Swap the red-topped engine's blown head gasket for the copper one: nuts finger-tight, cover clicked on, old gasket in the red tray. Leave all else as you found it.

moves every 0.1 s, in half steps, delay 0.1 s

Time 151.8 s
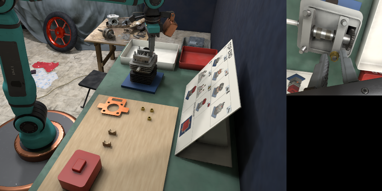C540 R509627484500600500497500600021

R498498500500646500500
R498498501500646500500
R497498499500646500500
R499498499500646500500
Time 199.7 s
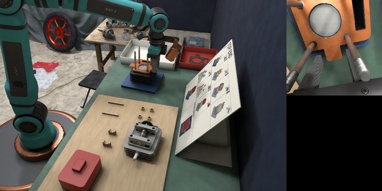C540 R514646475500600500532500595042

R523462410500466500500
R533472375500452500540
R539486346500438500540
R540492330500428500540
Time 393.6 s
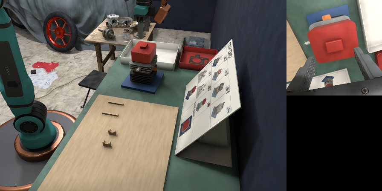C540 R500605483500600500534500594070

R497470499
hold
hold
hold
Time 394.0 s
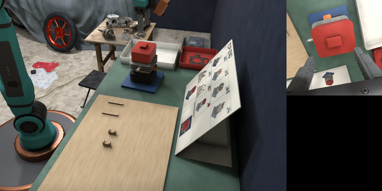C540 R500600483500600500534500594070

hold
hold
hold
hold
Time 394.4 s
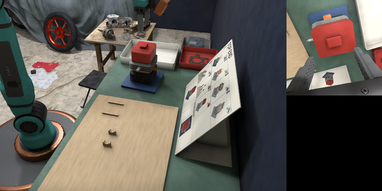C540 R500600483500600500534500594070

hold
hold
hold
hold
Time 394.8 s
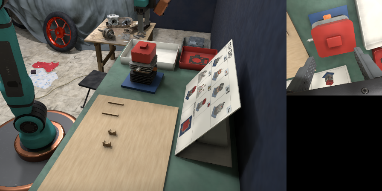C540 R500600483500600500534500594070

done
